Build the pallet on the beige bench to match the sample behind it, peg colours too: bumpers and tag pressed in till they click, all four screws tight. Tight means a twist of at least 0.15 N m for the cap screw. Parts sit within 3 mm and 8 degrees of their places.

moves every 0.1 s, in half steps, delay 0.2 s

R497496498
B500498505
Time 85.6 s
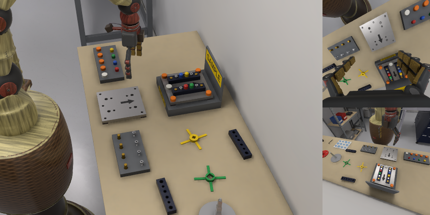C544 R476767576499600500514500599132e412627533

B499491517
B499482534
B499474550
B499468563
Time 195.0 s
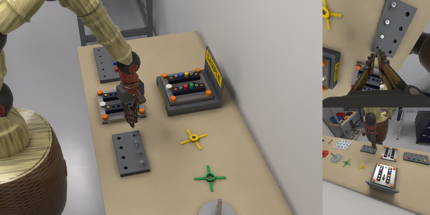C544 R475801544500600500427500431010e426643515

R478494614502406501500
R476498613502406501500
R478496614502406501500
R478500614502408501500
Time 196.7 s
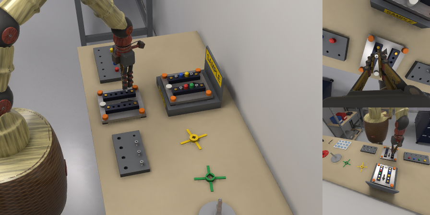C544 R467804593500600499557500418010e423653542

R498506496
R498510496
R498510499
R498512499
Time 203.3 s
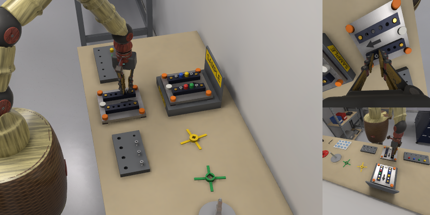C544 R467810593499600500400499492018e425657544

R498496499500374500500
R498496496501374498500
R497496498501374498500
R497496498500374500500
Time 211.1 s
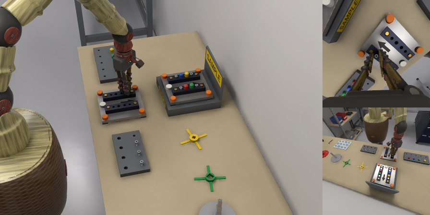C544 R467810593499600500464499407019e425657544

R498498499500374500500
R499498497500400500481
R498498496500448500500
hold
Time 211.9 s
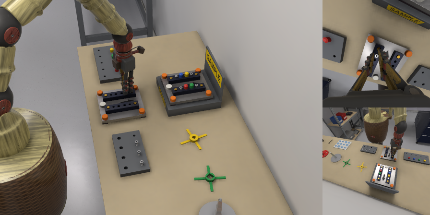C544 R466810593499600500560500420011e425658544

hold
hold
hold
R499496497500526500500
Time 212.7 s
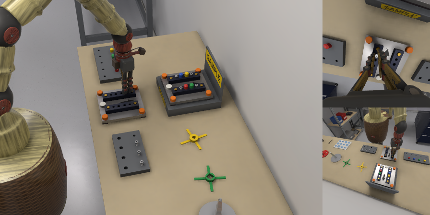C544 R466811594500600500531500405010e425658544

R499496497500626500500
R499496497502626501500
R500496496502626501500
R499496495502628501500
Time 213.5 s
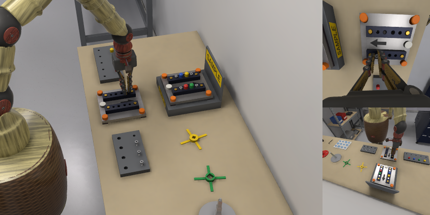C544 R467811593501600500400501491010e425658544

R498496496502626501500
R498496496502626501500
R498496496502628501500
R497496498502628501500
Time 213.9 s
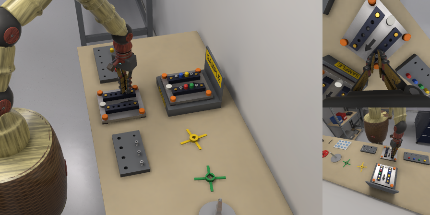C544 R467811593500600500430500572010e425657544

R497496498502626501500
R497496498502626501500
R497498498502626501500
R497498498502626501500
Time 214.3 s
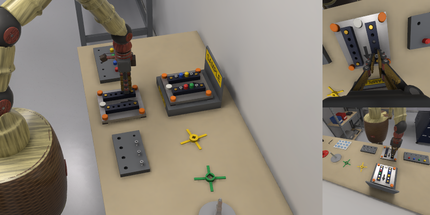C544 R467811593501600500513500599010e425658544

R498498499502626501500
R498498499502626501500
R498498499502626501500
R498498499503628499500
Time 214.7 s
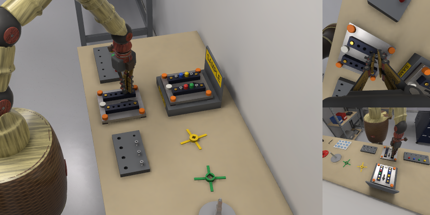C544 R466811593500600499585500552010e425658544

R498498499501628498500
R498496499500600500500
R499496497500552500500
hold
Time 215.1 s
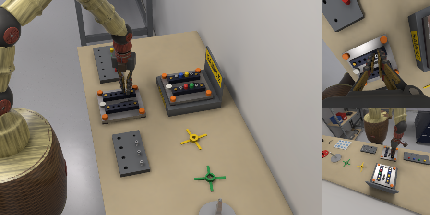C544 R466811593500600500594500466010e425658544

hold
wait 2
R499496497500500500510
R499496497500500500508
hold
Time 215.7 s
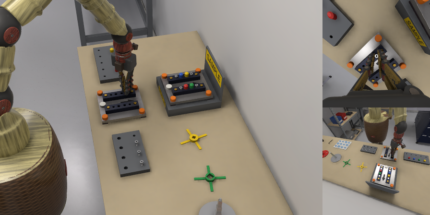C544 R466811593500600500589500454010e425658544

hold
hold
hold
R498496499500492500500
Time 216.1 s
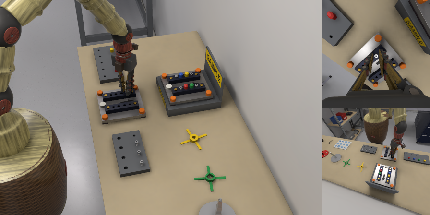C544 R467811593500600499589500454019e425658544

R497496498500450500500
R498494496500404500500
R498494496501378498500
R499494497501374498500
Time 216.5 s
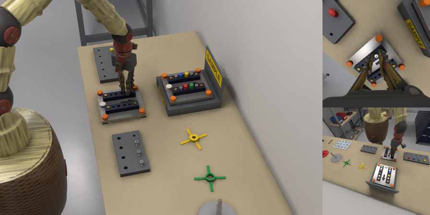C544 R466811593500600499597500476018e425658544

R499496497500374500500
R499496497498374499500
R499496497500374500500
R499496497500374500500
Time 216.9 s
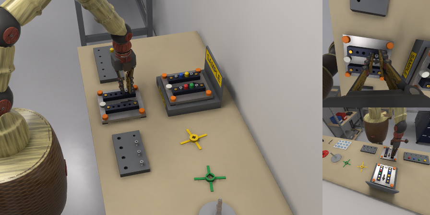C544 R466810593500600500580500560018e425657544

R500496496500374500500
R499496497498374499500
R499496497498374499500
R500496500500372500500
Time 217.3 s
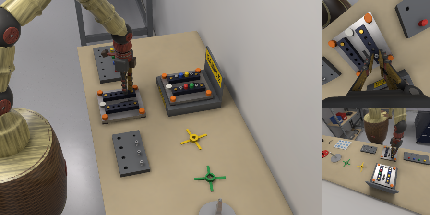C544 R467810593500600500503500600018e425657544

R501498498500372500500
R499496497500374500500
R498496499500374500500
R498496499501374498500
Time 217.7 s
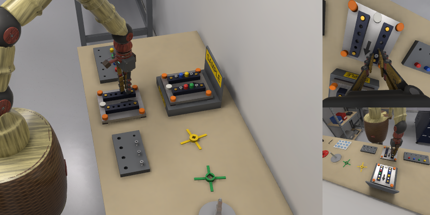C544 R467810593500600500424500565018e425658544

R498498499501374498500
R498496499498374499500
R498496499498374499500
R498496499500372500500
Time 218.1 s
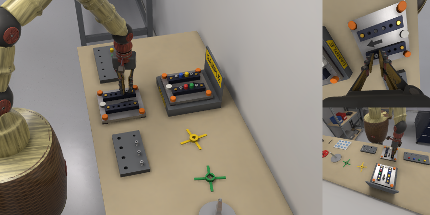C544 R467810593500600500402500481018e425658544

R498498496500374500500
R499496497501374498500
R497496498501374498500
R497496498500374500500
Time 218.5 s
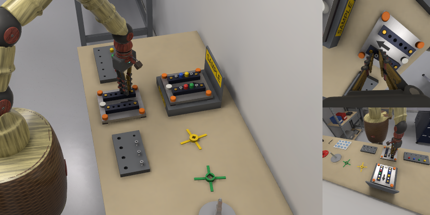C544 R467811593499600500453499412018e425658544

R497498498498374499500
R499498497500382500482
R499498497500422500500
R499496497
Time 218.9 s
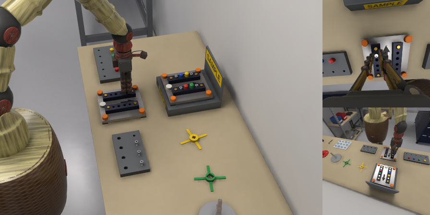C544 R466811593500600499540499408018e425658544

hold
hold
hold
hold
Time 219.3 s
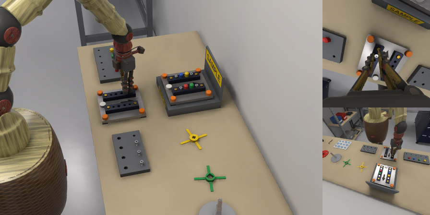C544 R466811593500600499560500420010e425658544

hold
R499496497500508500500
R499496497500548500500
R499496497500594500500
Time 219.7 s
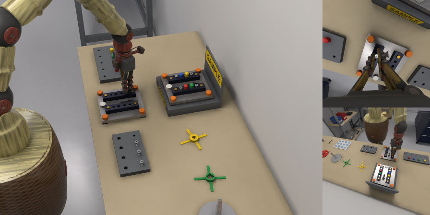C544 R466811593500600499560500420009e425658544

R499496497500620500500
R499496497500626500500
R499496497502628501500
R499496497502628501500
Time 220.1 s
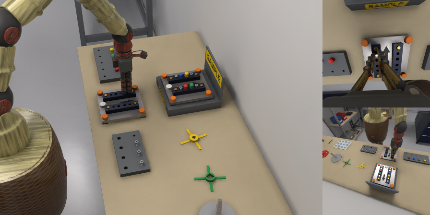C544 R467811594500600499498499400009e425658544

R498496496500626500500
R498496496500626500500
R498496496500626500500
R498496496502626501500
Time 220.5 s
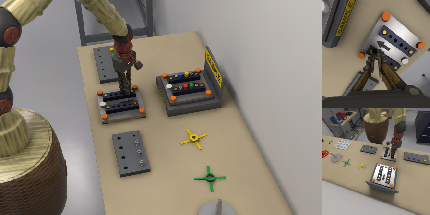C544 R467811593500600500421500439009e425658544

R498496496502626501500
R498496496502626501500
R498496496501626503500
R498496496502628501500
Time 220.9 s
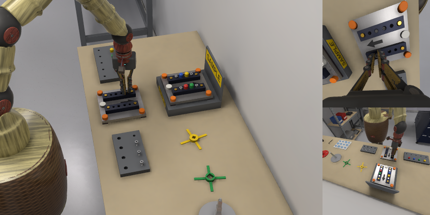C544 R467811593500600500403500524009e425658544

R498496496502628501500
R497496498502626501500
R497496498502626501500
R497496498502626501500
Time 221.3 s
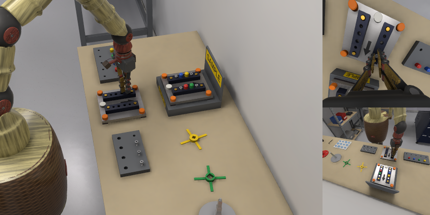C544 R467811593500600500459500591008e425658544

R497496498502626501500
R497496498502626501500
R498496499502626501500
R498496499502628501500
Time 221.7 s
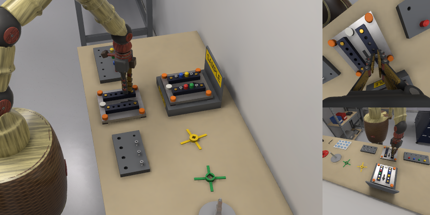C544 R466811593500600500545500589008e425658544

R498496499502628501500
R498496499502626501500
R498496499502626501500
R498496499501618498500
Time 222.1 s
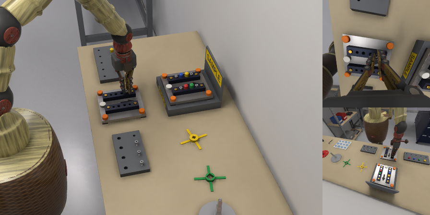C544 R466811593500600499598500520008e425658544

R499496497501576498500
R499496497500530500500
R499496497500506500500
hold
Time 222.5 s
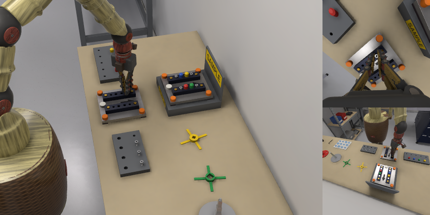C544 R466811593500600500589500455008e425658544

hold
hold
hold
R498496496
hold
hold
R498496496500500500510
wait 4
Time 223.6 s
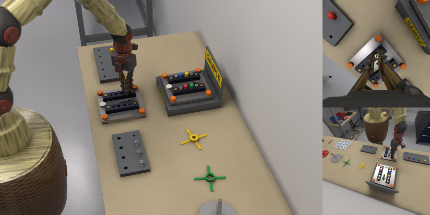C544 R466811593500600500589500454008e425658544

hold
hold
hold
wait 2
R499496497500474500500
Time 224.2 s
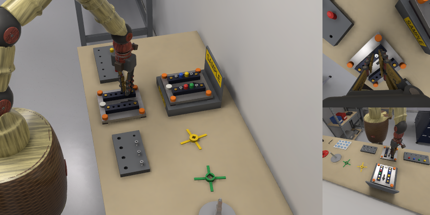C544 R466811593500600500589500454019e425658544

R499494497500426500500
R499494497500390500500
R499494497500378500500
R499496497500376500500
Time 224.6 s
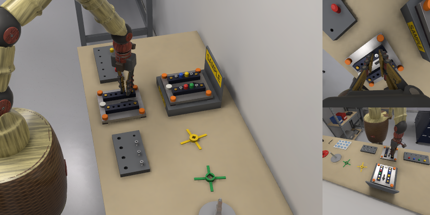C544 R466811593500600499599500486019e425658544

R499496497500376500500
R499496497500376500500
R499496497500376500500
R499496497501376498500
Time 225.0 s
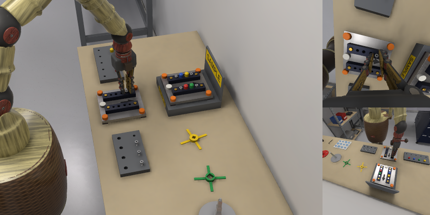C544 R466811593500600500574500567019e425658544

R499496497501376498500
R499496497500374500500
R499496497498374499500
R498496499498376499500
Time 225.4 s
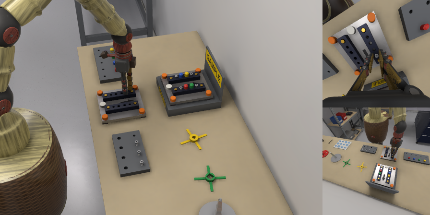C544 R467810593500600500496500600019e425657544

R498496499500376500500
R500498500500376500500
R501500498500376500500
R499498497501402498481
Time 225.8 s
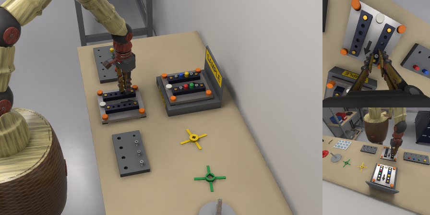C544 R467810593500600500420500560019e425658544

R499496497501448498500
hold
hold
hold
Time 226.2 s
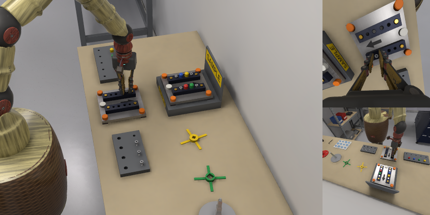C544 R467811593500600500400500508019e425658544

hold
hold
hold
hold
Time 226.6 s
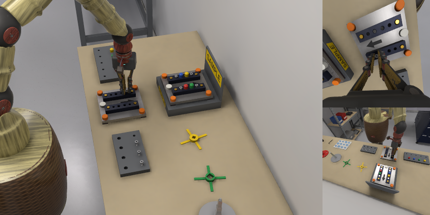C544 R467811593500600500400500508010e425658544

hold
R497498498500550500500
R497498498500598500500
R497498498502622501500
